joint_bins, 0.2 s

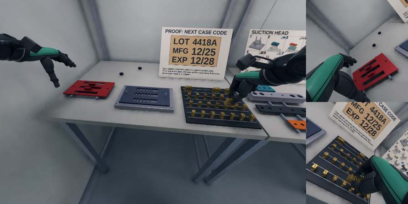R joints 39 70 -8 128 59 -92 46, 480 -317 107, 0 0 -100, 99 -17 0, 1, tips 16 36 125, 16 60 125, 7 45 63, -10 43 56, -22 42 51. L joints 86 73 -59 103 72 -59 22, 612 331 151, 24 -4 -97, -96 15 -24, 96, tips 15 12 123, 21 -106 124, 4 -106 125, -13 -107 122, -28 -104 102. Torso joints 180. Base. Camera 180 -5 373, 74 -4 -67, -5 -100 1

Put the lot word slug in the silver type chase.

161 102 94 120 109 113 133 0 128 128 128 128 128 128 128 128 128 128 128 128 128 128 128 128 128 128 128 128 128 128 255 128 128 128 128 128 128 128 128 128 128 128 128 128 128 128 128 128 128 128
